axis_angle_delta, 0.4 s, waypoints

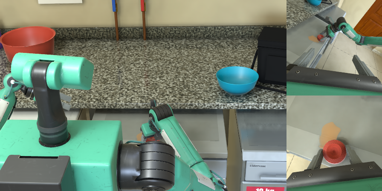R 692 -186 33, 48 24 -84, 47 -88 2, 64. L 567 109 273, 10 -89 -46, -94 -23 24, 110. Camera -921 -344 1119, 87 10 -48, 9 -100 -5

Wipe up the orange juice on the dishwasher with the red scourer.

right position: 0.5 5.7 -0.2; rotation: 0.18 -0.16 -0.97 1.3; gripper: 5.4
left position: 0.0 0.0 0.0
